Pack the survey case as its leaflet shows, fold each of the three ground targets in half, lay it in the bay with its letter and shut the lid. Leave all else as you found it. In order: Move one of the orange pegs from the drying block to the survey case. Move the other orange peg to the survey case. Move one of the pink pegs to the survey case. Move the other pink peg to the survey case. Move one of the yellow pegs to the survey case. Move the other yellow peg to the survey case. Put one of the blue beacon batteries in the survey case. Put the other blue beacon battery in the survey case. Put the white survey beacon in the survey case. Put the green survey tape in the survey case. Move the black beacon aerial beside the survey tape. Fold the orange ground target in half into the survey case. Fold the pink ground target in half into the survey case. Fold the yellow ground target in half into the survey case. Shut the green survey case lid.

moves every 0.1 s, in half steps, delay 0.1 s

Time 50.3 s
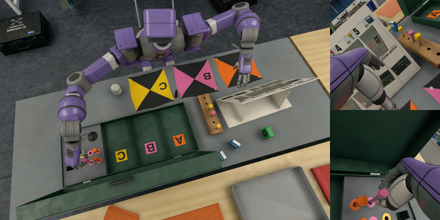C568 R394725277504600499466501406014t516530625i524559626m506559625r490543556e384699371 L595717387500600500493500600096t515512623i521394624m504394625r487393622e607693481

R500522500
R500522500
R500522500t500510497
R500520500
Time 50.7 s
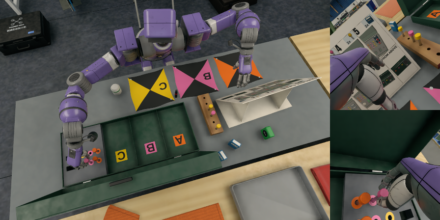C568 R394729277504600499466501406014t516530625i524559626m506559625r490543556e383700372 L595717387500600500493500600096t515512623i521394624m504394625r487393622e607693481

R500516500
R498510502
R498508502
Rt501511497m500496498
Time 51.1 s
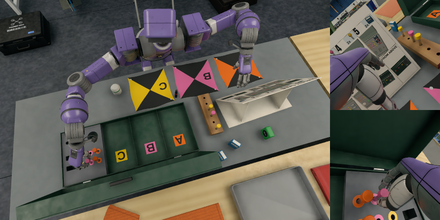C568 R394732277504600499466500406014t515530624i524559626m506559625r490543556e383701372 L595717387500600500493500600096t515512623i521394624m504394625r487393622e607693481

R500508500t501513496i498492497
Rt501514496i498491497m500495498
hold
Rt501511497i499494498m500496499
Rt500504499i500498499m500499499
Rt500499500i500501500m500501500
Rt500499500i500501500m500501500
Rt500498500i499502500m500502500
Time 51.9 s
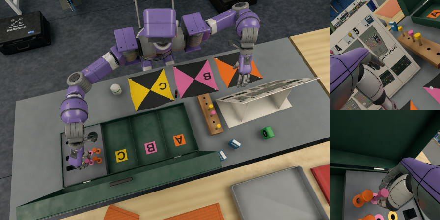C568 R394733277504600499466501406016t515529624i524560626m506560625r490543556e383702372 L595717387500600500493500600096t515512623i521394624m504394625r487393622e607693481

Rt500498500i500502500m500503500
Rt500495500i500507500m500507500r500499501
Rt500491500i500512500m500511501r500499505
Rt500494500r500497506
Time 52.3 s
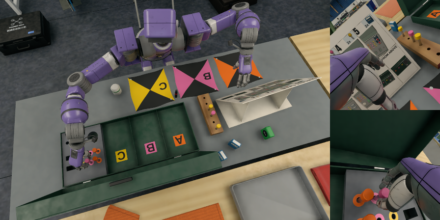C568 R394734277504600499466501406022t515526624i524563626m506564625r490543556e383702372 L595717387500600500493500600096t515512623i521394624m504394625r487393622e607693481

Rr500498506
Rm500502500r500499505
hold
hold
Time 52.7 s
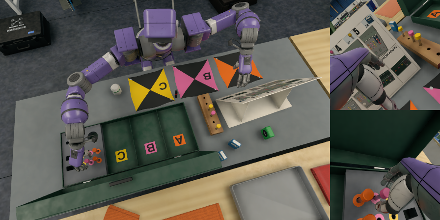C568 R394734277504600499466501406038t515520624i523574626m507573625r490540564e383702372 L595717387500600500493500600096t515512623i521394624m504394625r487393622e607693481

Rr500500501
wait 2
R500488500i500501500m500501500
R502472500
R504450500
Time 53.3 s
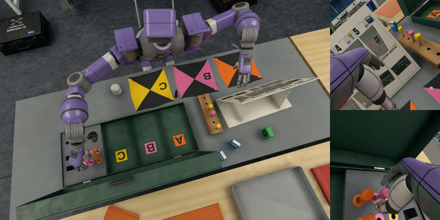C568 R394733277504600499466501406039t515520624i523574626m507573625r490540566e383701372 L595717387500600500493500600096t515512623i521394624m504394625r487393622e607693481

R508436502
R532432513500490502500
R563444524500480504500
R585460535500474504500t500499500
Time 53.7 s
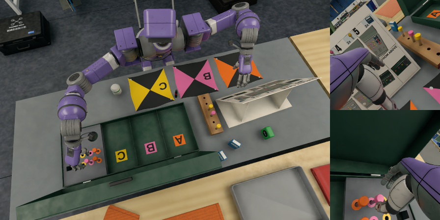C568 R398719279503600499470500405039t515520624i523575626m507574625r490540566e385698370 L595717387500600500493500600096t515512623i521394624m504394625r487393622e607693481

R596478541502470504500e498492502
R600490542502468504500e498492502
R598494543502468502500
R598500543502468500500
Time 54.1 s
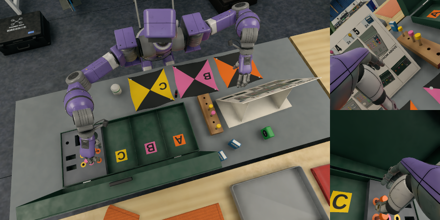C568 R418715287500600500491500400040t515519624i523575626m507574625r490540566e384697371 L595717387500600500493500600096t515512623i521394624m504394625r487393622e607693480

R596502541500468500500
R598504540500468498500
R597504539502470498500
R597504537502470500500e521498477
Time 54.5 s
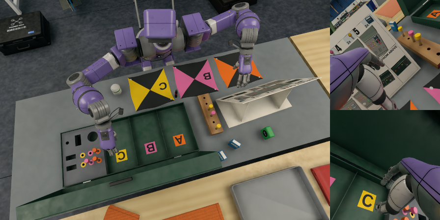C568 R436715295499600499512500401040t515519624i523575626m507574625r490540566e385698369 L595717387500600500493500600096t515512623i521394624m504394625r487393622e607693480

R601502536500468500500e527496473
R599502536500468498500e529498473
R597504539502470498500
R595502539502470500500
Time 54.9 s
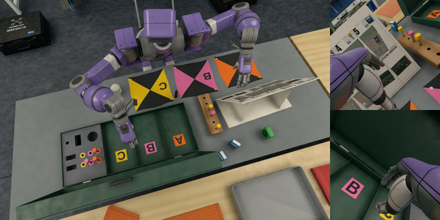C568 R459716304500600500536500407040t515519624i523575626m507574625r490540566e393697362 L595716387500600500493500600096t515512623i521394624m504394625r487393622e607693481

R597502538500470500500
R599502538500468498500
R597502537500468498500e551496466
R597502537500468500500e555494466
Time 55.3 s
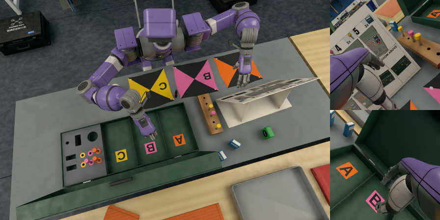C568 R480716312500600500556500417040t515519624i523575626m507574625r490540566e402698355 L595717387500600500493500600096t515512623i521394624m504394625r487393622e607693481

R599502538500468500500e561496466
R600502540502468500500e565500468
R597502538500470498500e567500472
R599502538500470498500e571500475
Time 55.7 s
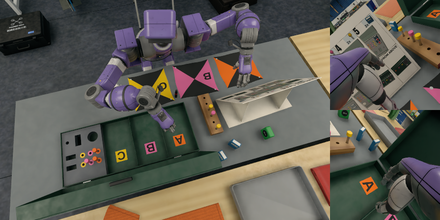C568 R501716321499600500574501432040t515519624i523575626m507574625r490540566e416697348 L595716387500600500493500600096t515512623i521394624m504394625r487393622e607693480

R599504536500470500500e577500477
R601504536500468500500e581498481
R601504538500470500500
R599502536500470498500
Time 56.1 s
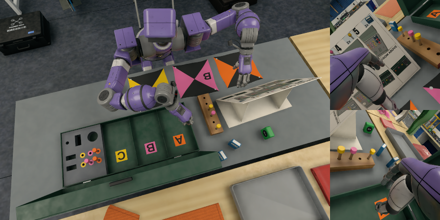C568 R522717329499600500587501451040t515519624i523575626m507574625r490540566e434697344 L595716387500600500493500600096t515512623i521394624m504394625r487393622e607692481

R597506535500470498500
R597508529500476498500
R601510524500480498500
R601516522500484500500e588496511
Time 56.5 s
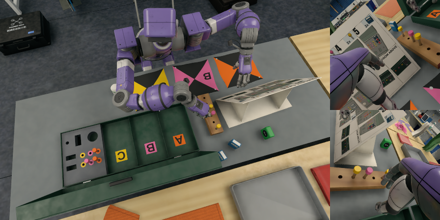C568 R543718336499600500595501468040t515519624i523575626m507574625r490540566e453697344 L595717387500600500493500600096t515512623i521394624m504394625r487393622e607692481

R595526521498486500500e583500513
R565544514498492498500e552516510
R538558507500496498500
R514552499
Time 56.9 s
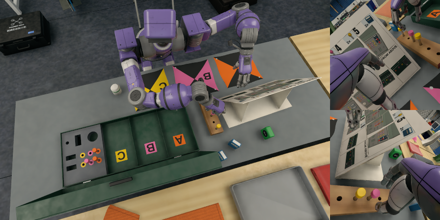C568 R559725339499600500597501477040t515519624i523575626m507574625r490540566e465699347 L595716387500600500493500600096t515512623i521394624m504394625r487393622e607693481

R502538500
R498520498
hold
hold
